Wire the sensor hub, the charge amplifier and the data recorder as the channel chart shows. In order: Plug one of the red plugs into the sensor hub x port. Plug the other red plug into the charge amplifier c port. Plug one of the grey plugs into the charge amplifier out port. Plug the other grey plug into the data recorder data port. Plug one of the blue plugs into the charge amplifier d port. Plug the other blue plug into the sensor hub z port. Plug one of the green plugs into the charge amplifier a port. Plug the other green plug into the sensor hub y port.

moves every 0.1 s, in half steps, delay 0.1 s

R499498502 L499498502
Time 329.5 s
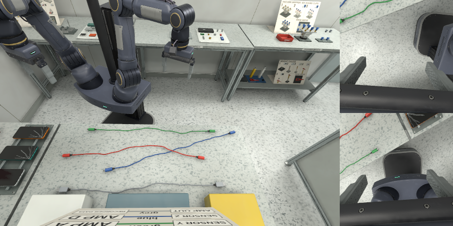C551 R379598365500600500408500540110e348557434 L509608392500600500408500540110e448554441

B500503502
B500511509
B499524518
B499536527
B498547535
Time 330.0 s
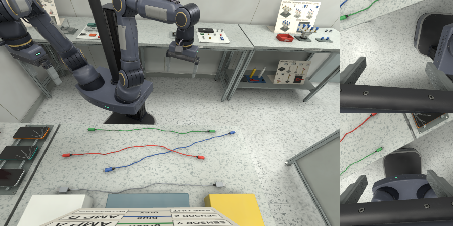C551 R387598362500600500407500537110e353557431 L516607393500600500407500537110e453554440

B497555542
B496561546
B496567550
R501500503 B496569552
B496569553
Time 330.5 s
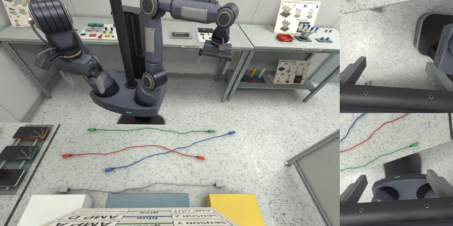C551 R431598351500600500402500522110e384557415 L554607402500600500402500521110e482554439

B496568552
B496564548
B497558544
B498549538
B498540530
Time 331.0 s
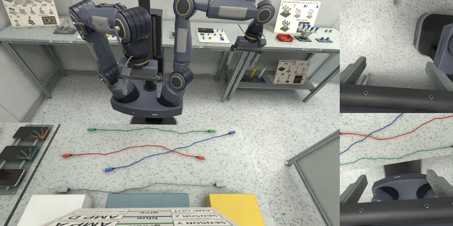C551 R480598347500600500400500504110e423557402 L592608419500600500400500504110e515554442

B499528521
B499517513
hold
hold
hold
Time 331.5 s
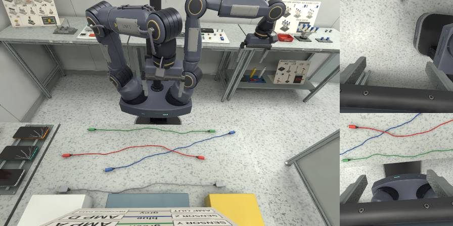C551 R495598348500600500400500499110e438557399 L603607425500600500400500499110e528554446

hold
hold
hold
hold
R497496501 L497494501
R497484501e500484500 L497482501e500484500
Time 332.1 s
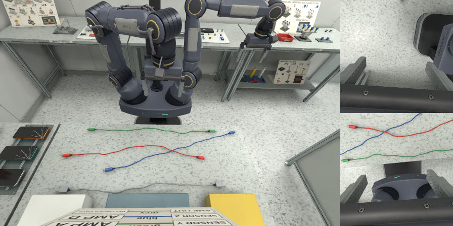C551 R495598348500600500400500499110e439557399 L603607425500600500400500499110e528554445

R497466501e500466500 L497466501e500466500
R499450502e500454500 L499452502e500454500
R499446502e503456499 L499448502e502456501
R497448501e503458499 L497446501e502456501
R497456501e500456500 L497454501e500456500
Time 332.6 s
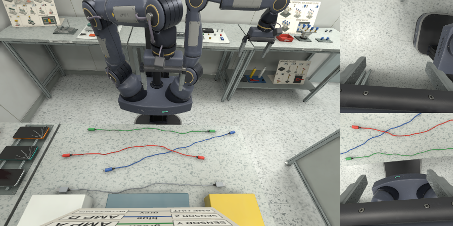C551 R495589348500600500400500499110e439549399 L603599425500600500400500499110e528547445

R497472501e497458501 L497472501e498458499
hold
hold
hold
hold
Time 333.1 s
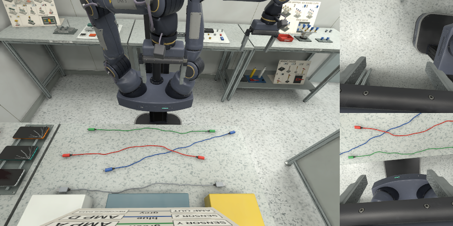C551 R495583348500600500400500499110e438541399 L603593425500600500400500499110e528539445

hold
R482510498498508499460 L488508485498492499460
R463524492498518499460 L478520465498484499460
R434542482496528501460 L460536438496476499460
R415556476496532501500 L450548418494470498500
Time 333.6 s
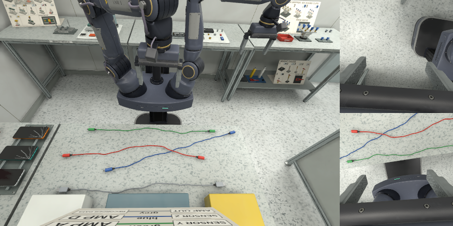C551 R490587346500600499400500507104e436541400 L601596421500600499400500492110e526539445

R403566474496536501460 L442556404494466500500
R400568472496536501460 L440560402494466500460e483500488
R396570471493538502461 L439562399494464500460
R396570471493538502500 L440562397492464497461
R398570472495536503500 L441560400492466497500
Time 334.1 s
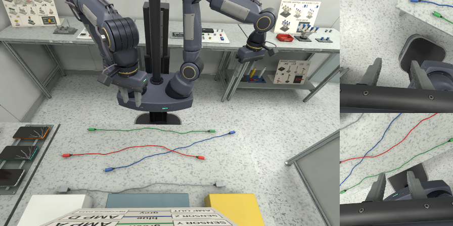C551 R465604339498600495408500538031e423540406 L586611396502600496407500462046e522540444

R398570472495536503500 L441562400494466498500
R397570474494536504500 L443562400494466498500e525492464
R397570474494538504500 L442562398492466497500
R401568473497536503500 L443560400492466497500
R403566474497534503500 L444558403494468498500e581494454
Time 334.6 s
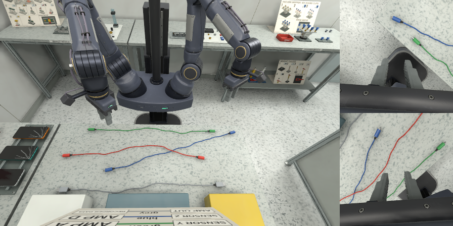C551 R439622332493599492425500566028e417541407 L571627370507600493423501436028e527538436

R424550481497526503500 L458544425495474496500e594500464
R449532489497518503500 L473528449496482499500e590506478
R464522494497514503500 L480520466496488499500e594514483
R467520493499512502500 L481518470498490499500e623528487
R467522493499512502500 L481518468496490499500e663554479
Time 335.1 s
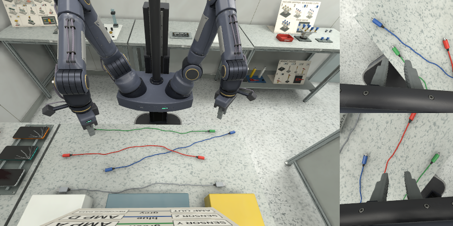C551 R424633328489599492439500579028e416542402 L562636355510599492436501423028e548539428

R467524491499512502500 L482518464496488499500
R459528490497516501500 L477526454496484499500
R444536485497520501500 L470532445499480497500
R434542484497522503500 L462538438499478497500
R426550481499526504500 L456544430497476497500e536564381
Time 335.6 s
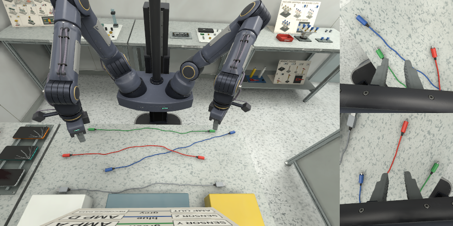C551 R412641324487599493451500587028e417543397 L556643344513599493447500415028e581554415

R412560479498532506500 L448552417496470494500e517570364
R408564477498536506500 L447556412496466494500
R414558479496536505500 L450550418497466495500
R435542486496532505500 L464536439497470495500
R456526493499526504500 L475524462497476497500
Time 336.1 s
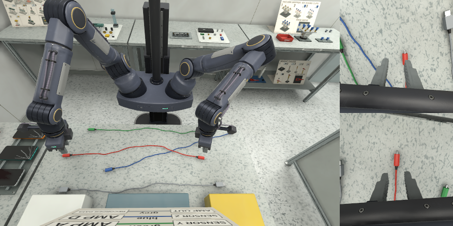C551 R391656319481598496478500597028e417550383 L544656323519598495471501404028e583570383

R478514497499518502500 L488512479496484499500
R491504501499508502500 L496504492498492499500
L500498500
hold
hold
